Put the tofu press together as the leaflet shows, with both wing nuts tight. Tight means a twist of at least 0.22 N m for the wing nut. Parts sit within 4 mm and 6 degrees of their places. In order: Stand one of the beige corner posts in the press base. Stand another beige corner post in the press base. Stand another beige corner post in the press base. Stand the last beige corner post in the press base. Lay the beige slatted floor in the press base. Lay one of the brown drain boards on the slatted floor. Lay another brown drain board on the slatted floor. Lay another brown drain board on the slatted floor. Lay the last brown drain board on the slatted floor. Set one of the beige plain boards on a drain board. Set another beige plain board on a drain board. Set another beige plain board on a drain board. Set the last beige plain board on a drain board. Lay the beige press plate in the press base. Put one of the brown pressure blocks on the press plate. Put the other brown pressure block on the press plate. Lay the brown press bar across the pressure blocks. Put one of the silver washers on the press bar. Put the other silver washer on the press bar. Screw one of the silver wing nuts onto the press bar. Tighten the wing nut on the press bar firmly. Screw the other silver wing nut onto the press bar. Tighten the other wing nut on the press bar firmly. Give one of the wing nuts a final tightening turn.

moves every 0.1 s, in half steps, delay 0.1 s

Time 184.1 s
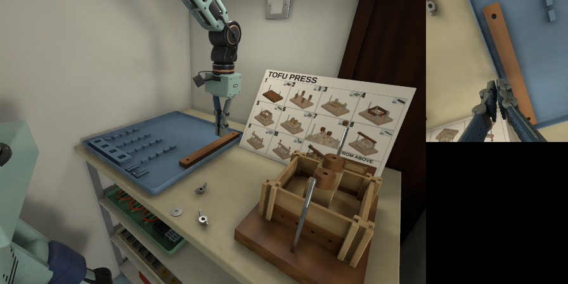C527 R506572411500600499427501568003e455449363

R476552531502490500500
R491534512502496500500
R498514502
hold
hold
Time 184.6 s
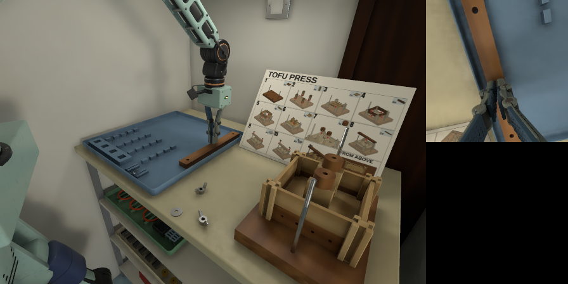C527 R502581417501600499423501564003e454455370

hold
R502508500
R502514498
R500514498
R500510502
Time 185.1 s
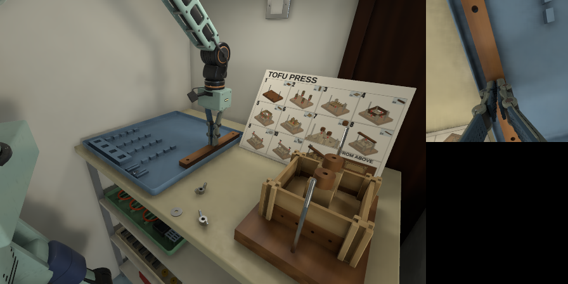C527 R502583417500600499423501564003e454456370

R496506506
R491504510
R492504508
R496502502
R498492500
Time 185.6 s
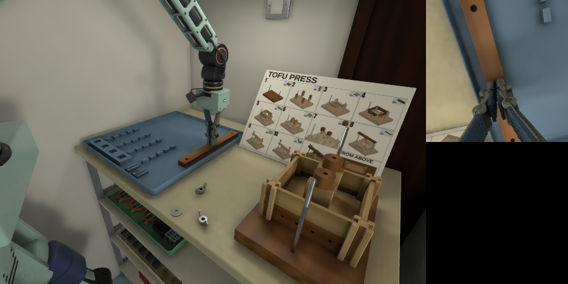C527 R501584418501600499423501564002e454457371

R498482500500500500534
R498478502
R498482500
R500490500
hold
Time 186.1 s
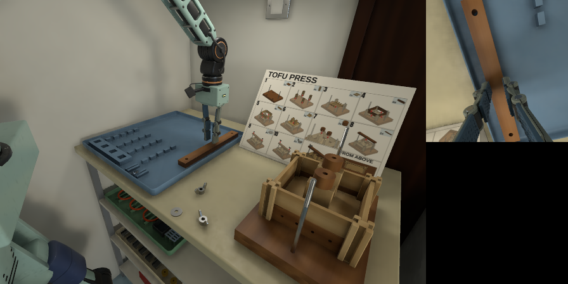C527 R500580418501600499423501564030e452454370

hold
hold
R502508500
R504518498
R504520498
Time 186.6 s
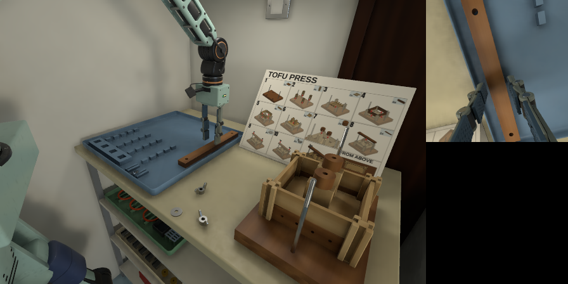C527 R500581419501600499423501564040e453455370

R500518500
R498516500
R500514500
R502514500
R500514500
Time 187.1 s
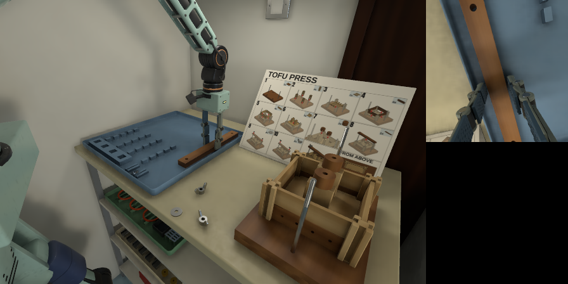C527 R501585418501600499423501564040e454457371

R500510500
hold
hold
R500498500500500500480
hold
hold
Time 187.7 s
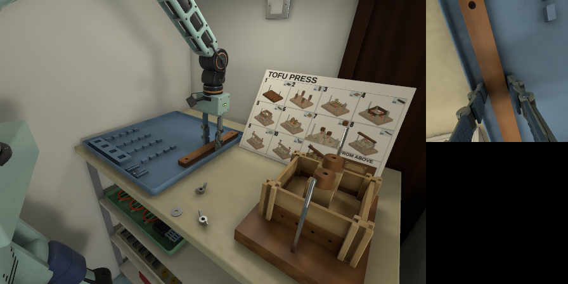C527 R501587418501600499423501564038e455459371

hold
R500498500
R500482500
R500464500
R498444500
